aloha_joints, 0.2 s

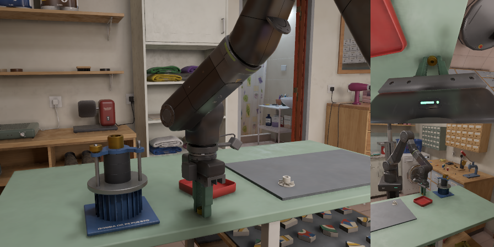R joints -42 48 78 0 54 -78, 510 322 13, 0 0 -100, -86 -51 0, 24. Torso joints 430. Camera -165 350 318, 99 1 -16, 1 -100 -1
[-0.736, 0.829, 1.360, 0.006, 0.949, -1.369, 0.22, 0.430]

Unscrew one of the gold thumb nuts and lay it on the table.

[-0.736, 0.831, 1.356, 0.006, 0.951, -1.368, 0.34, 0.430]
